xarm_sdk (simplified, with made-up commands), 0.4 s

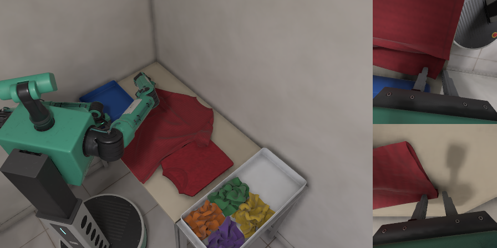R 860 -149 22, 52 -7 -85, 14 99 0, 34. L 439 28 15, -1 0 -100, -79 61 0, 32. Base. Camera -559 -712 1543, 60 13 -79, 21 -98 0
right.set_servo_cartesian([859.9, -149.1, 22.5, 179.8, 31.9, 171.9])
right.set_gripper_position(261)
left.set_servo_cartesian([439.1, 27.9, 14.8, 179.8, -0.2, -127.6])
left.set_gripper_position(250)
base.move(0.0, 0.0, 0.0)

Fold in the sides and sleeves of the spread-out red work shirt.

right.set_servo_cartesian([859.7, -149.0, 16.1, 179.8, 31.9, 171.9])
left.set_servo_cartesian([438.9, 27.9, 14.5, 179.7, -0.2, -127.6])
